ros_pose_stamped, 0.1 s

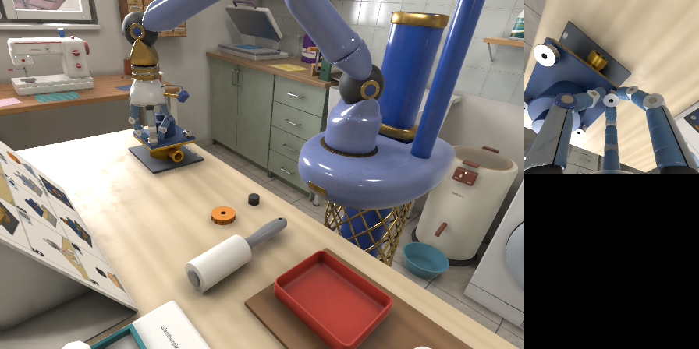R 500 -298 88, 0 0 -100, 99 13 0, 21, tips 0 -18 147, 16 8 147, -17 9 147. Base. Camera 801 448 410, -60 -64 -48, -75 65 6
pose: {position: {x: 0.4998, y: -0.2975, z: 0.0878}, orientation: {x: -0.658, y: -0.753, z: 0.001, w: 0.002}}
gripper: {position: 0.0210}
thumb: {thumb_x: 0.0000, thumb_y: -0.0183, thumb_z: 0.1468}
index: {index_x: 0.0155, index_y: 0.0081, index_z: 0.1473}
middle: {middle_x: -0.0175, middle_y: 0.0090, middle_z: 0.1468}
base: {forward: 0.0000, left: 0.0000, turn_left: 0.000}

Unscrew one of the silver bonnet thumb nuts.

pose: {position: {x: 0.4998, y: -0.2973, z: 0.0885}, orientation: {x: -0.658, y: -0.753, z: 0.001, w: 0.002}}
gripper: {position: 0.0239}
thumb: {thumb_x: 0.0000, thumb_y: -0.0206, thumb_z: 0.1459}
index: {index_x: 0.0161, index_y: 0.0089, index_z: 0.1470}
middle: {middle_x: -0.0181, middle_y: 0.0099, middle_z: 0.1465}
base: {forward: 0.0000, left: 0.0001, turn_left: 0.000}
